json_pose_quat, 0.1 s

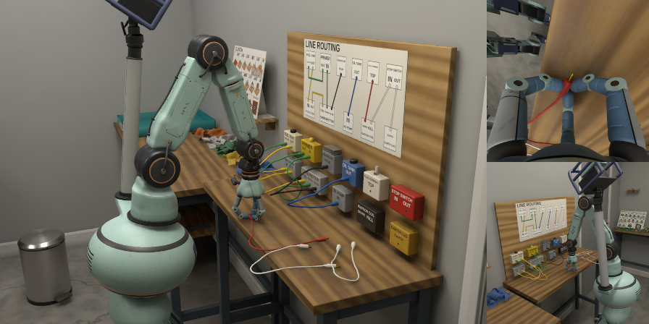R 289 24 4, 0 0 -100, 98 -18 0, 11, tips 0 -16 131, 11 6 131, -11 6 131. Base. Camera -290 -1508 714, 33 90 -29, 94 -35 -2
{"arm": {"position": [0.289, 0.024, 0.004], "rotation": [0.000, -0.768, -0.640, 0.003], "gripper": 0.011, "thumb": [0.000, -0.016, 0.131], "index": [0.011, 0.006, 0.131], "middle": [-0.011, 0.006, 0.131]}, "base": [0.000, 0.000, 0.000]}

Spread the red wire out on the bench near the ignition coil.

{"arm": {"position": [0.289, 0.024, 0.001], "rotation": [0.000, -0.768, -0.640, 0.001], "gripper": 0.000, "thumb": [0.000, -0.010, 0.128], "index": [0.011, 0.002, 0.130], "middle": [-0.009, 0.001, 0.128]}}
